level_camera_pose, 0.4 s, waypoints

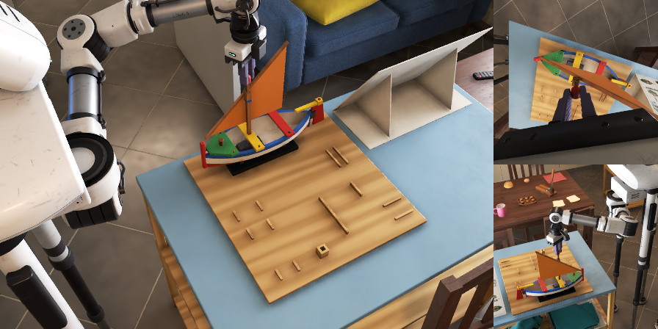R -4 765 950, 2 100 3, 53 -4 85, 17. Base. Camera 1073, 0 76 66, 100 1 0
R499691488502600503553496585017 B500500500

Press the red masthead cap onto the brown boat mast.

R500692489500600501553499585008
